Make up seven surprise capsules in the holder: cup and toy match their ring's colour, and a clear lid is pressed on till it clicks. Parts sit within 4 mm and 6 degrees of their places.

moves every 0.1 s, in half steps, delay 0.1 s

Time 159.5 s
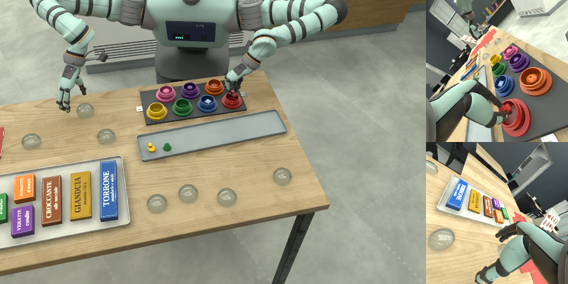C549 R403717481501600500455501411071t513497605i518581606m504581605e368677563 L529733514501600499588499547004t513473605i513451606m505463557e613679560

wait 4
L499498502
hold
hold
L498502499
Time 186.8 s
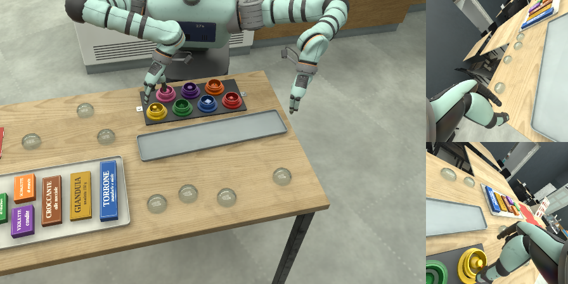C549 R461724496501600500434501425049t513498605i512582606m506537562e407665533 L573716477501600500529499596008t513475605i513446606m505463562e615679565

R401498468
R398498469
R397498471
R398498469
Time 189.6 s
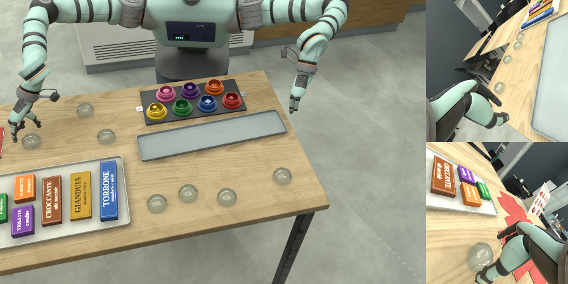C549 R365736464501600500434501425049t513497605i512582605m506537562e369684557 L573716478502600500529499596008t513475605i513446606m505463562e615679565

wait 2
Rt500499500m500500501
Rt500498500i502502500m499501510
Rt500495499i503505499m498509527
Rt500494499i504506499m498533539
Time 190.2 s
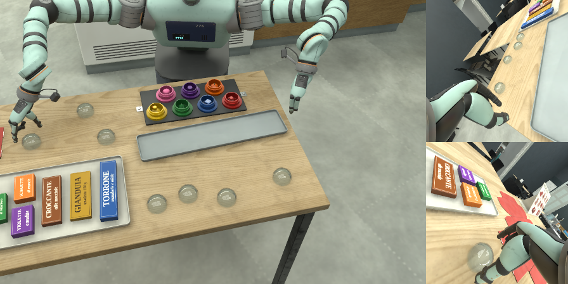C549 R365736464501600500434501425052t513496605i514583605m505537569e369684557 L573716478501600500529499596008t513475605i513446606m505463562e615679565

Rt500494499i504505499m499550531
Rm500537514
Rm500522502
Rm500510499
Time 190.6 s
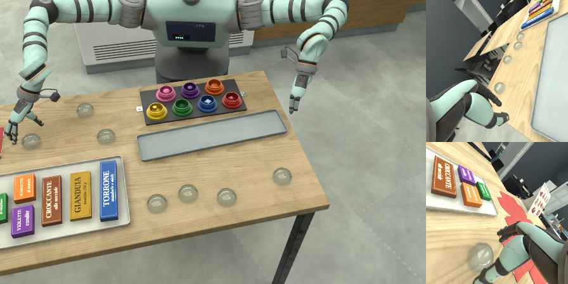C549 R365736464501600500434501425081t513490603i518589604m503582606e369684557 L573716478501600500529499596008t513475605i513446606m505463562e615679565

hold
hold
R499504502t500508501i500495501m500495500
R497510501
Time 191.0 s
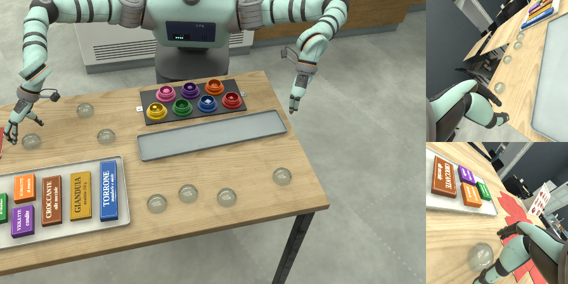C549 R365736464501600500434501425081t513490603i518589604m503589605e369684557 L573716478501600500529499596008t513475605i513446606m505463562e615679565

R497516501i500495500m500494500
R499520502i500499499m500496500
R500522504i500502498
R500520504i500503498
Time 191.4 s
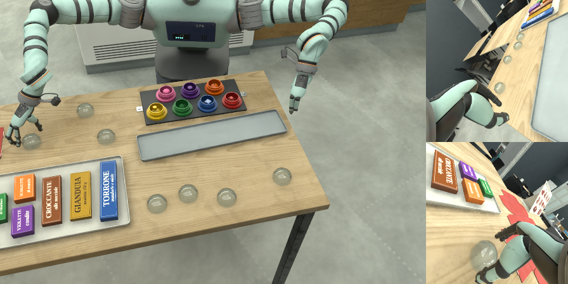C549 R365741464501600500434501425071t513497604i518579607m503582605e369686556 L573716478501600500529499596008t513475605i513446606m505463562e615679565

R501516503i500503498
R501512503i500503498
R501506503i500503498
R499502502
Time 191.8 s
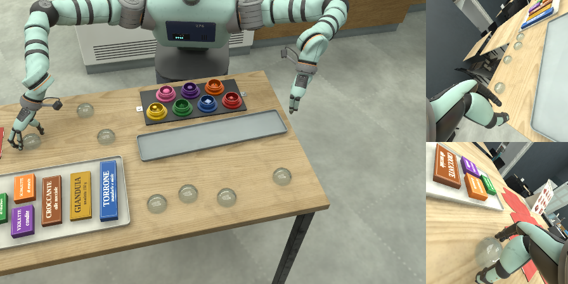C549 R365745464501600500434501425070t513497604i518579607m503582605e368687556 L573716478502600500529499596008t513475605i513446606m505463562e615679565

R499500502
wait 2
Rt500505500i500506498m500497500
Rt500510500i500501498m500491500
Rt500514500i500497498m500488500
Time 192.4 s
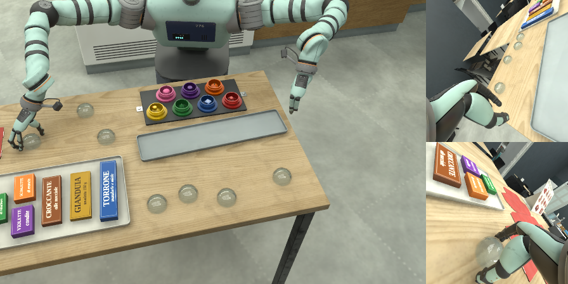C549 R365746464501600500434501425069t513498604i517579607m503581605e368687556 L573716478501600500529499596008t513475605i513446606m505463562e615679565

Rt500513500i500495498m500488500
Rt500508500i500492499m500495500
Rt500499500i500488500m500501500
Rt500503500i500499500m500499499
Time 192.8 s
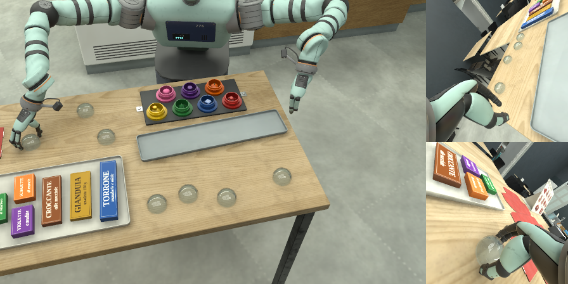C549 R365746464501600500434501425054t513507604i517576605m503573605e368687556 L573716478502600500529499596008t513475605i513446606m505463562e615679565

Rt500509500i500499501m500497500
Rt501515499i500497500m500496499
Ri500494500m500496500
R501496503i500493500
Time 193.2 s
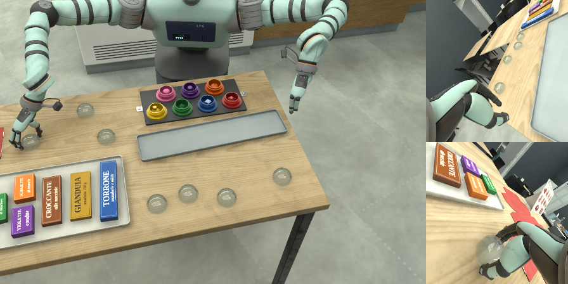C549 R365746464501600500434501425054t513507604i517575606m503573605e368687556 L573716478502600500529499596008t513475605i513446606m505463562e615679565

R501488503t500511499
R502478501m500494499
R504462502
R513448506
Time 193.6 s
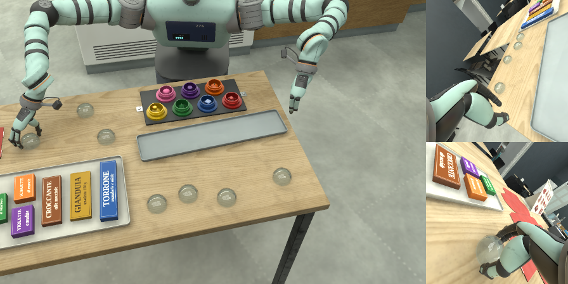C549 R365744464501600500434501425053t513508604i518574605m503573605e368687556 L573716478502600500529499596008t513475605i513446606m505463562e615679565

R537448516
R564454523
R583468529
R594482534e511478496
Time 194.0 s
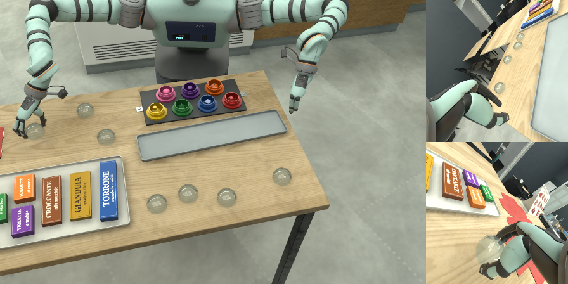C549 R373733467501600500434500425053t513508604i518574605m503573605e368683558 L573716478502600500529499596008t513475605i513446606m505463562e615679565

R596490535e514480489
R598494536
R598498536
R596500535
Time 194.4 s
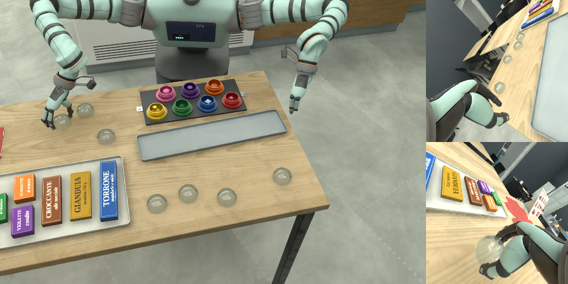C549 R391731473500600499434500425053t513508604i518574605m503573605e370679557 L573716478501600500529499596008t513475605i513446606m505463562e615679565

R596498535
R598496536
R597496533
R597498533
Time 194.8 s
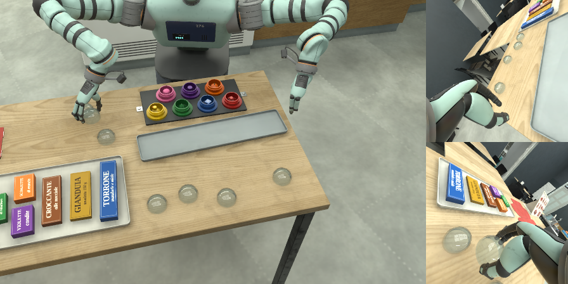C549 R415731481500600499434500425053t513508604i518574605m503573605e375676551 L573716478502600500529499596008t513475605i513446606m505463562e615679565

R596498535
R596496535501500498500
R596496535
R593498536
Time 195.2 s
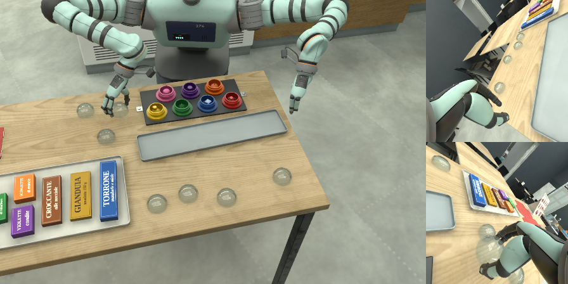C549 R436731489501600500434500425053t513508604i518574605m503573605e386672542 L573716477502600500529499596008t513475605i513446606m505463562e615679565

R586498533
R579500530
R564502523
R547504518
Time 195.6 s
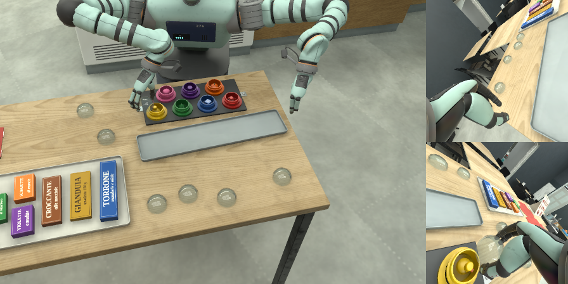C549 R456731496501600500434500425053t513508604i518574605m503573605e401669533 L573716478501600500529499596008t513475605i513446606m505463562e615679565

R526508511
R507510505
R498506504
Rm501495500
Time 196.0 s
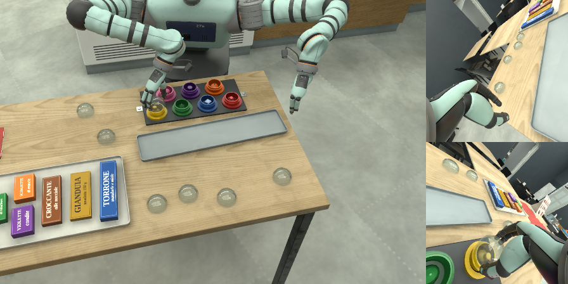C549 R463734498501600500434501425053t513508604i518574605m503573605e408670530 L573716478501600500529499596008t513475605i513446606m505463562e615679565

hold
hold
hold
hold
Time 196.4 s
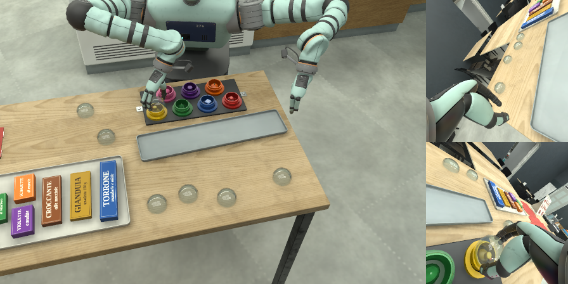C549 R463734498501600500434501425053t513508604i518574605m504573605e408670530 L573716478501600500529499596008t513475605i513446606m505463562e615679565

hold
R497498501
R496498500
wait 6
R498500506
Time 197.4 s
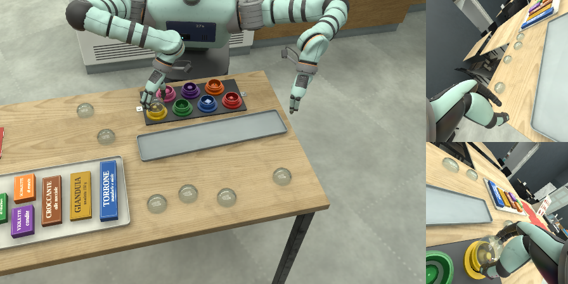C549 R463734498501600500434501425053t513508604i518574605m504573605e407670530 L573716478501600500529499596008t513475605i513446606m505463562e615679565

R499504508
R499504508
R498504504
R499506502
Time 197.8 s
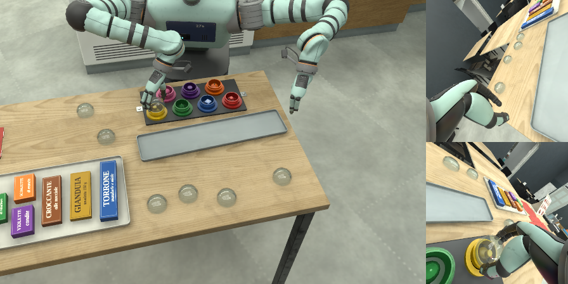C549 R463735499501600500434501425053t513508604i518574605m504573605e407671529 L573716478501600500529499596008t513475605i513446606m505463562e615679565

R499506502
R497506501
R497508503
R497510503
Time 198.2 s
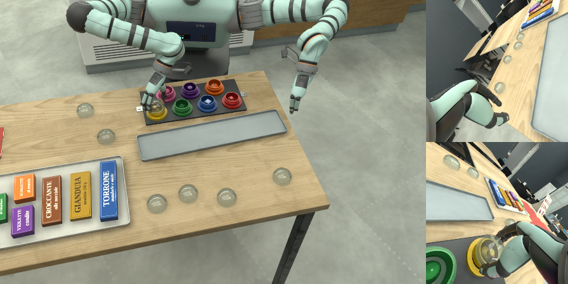C549 R463737499501600500434500425053t513508604i518574605m504573605e407671529 L573716478501600500529500596008t513475605i513446606m505463562e615679565

R497508501
R497504501
hold
hold
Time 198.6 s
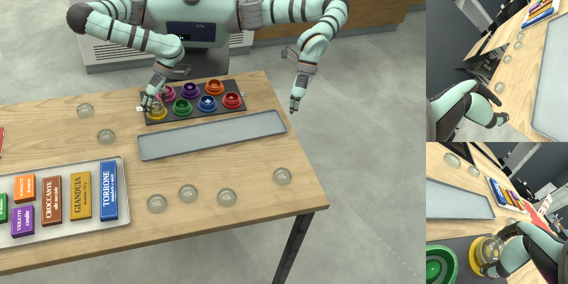C549 R463739499501600500434501425052t513508604i518574605m504573605e408672528 L573716477501600500529499596008t513475605i513446606m505463562e615679565

hold
hold
hold
Rt502511500i499494500
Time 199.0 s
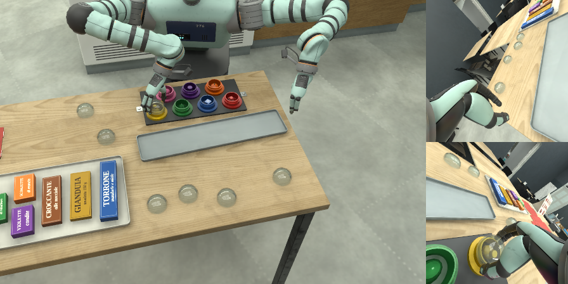C549 R463739499501600500434501425053t513508604i518574605m504573605e407673528 L573716478501600500529500596008t513475605i513446606m505463562e615679565

hold
hold
hold
Rt500506500i499497500m500498500
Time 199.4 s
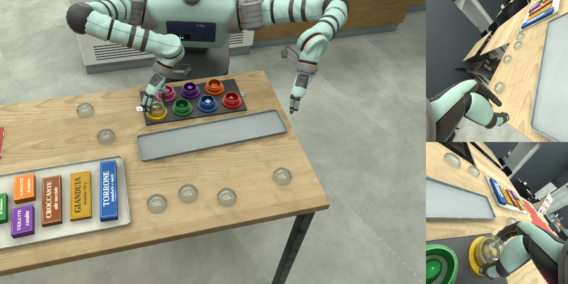C549 R463739499501600500434501425053t513508605i518574605m504573605e407673528 L573716478501600500529500596008t513475605i513446606m505463562e615679565

R497498501t499500500i501500500m501500500
Rt500499500i500501500m500501500
R499496502t500499500i500502500m500502500
R499488502t500498500i500502500m500502500
R497478503t500497500i500503500m500503500
